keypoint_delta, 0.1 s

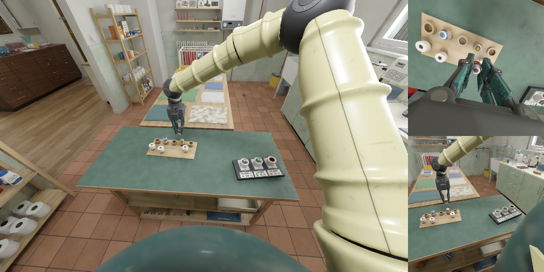R -138 484 582, 0 100 1, 100 1 -6, 18. Camera 645, 0 68 73, 100 0 0

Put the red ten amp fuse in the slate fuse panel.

R546492489508501498493500499
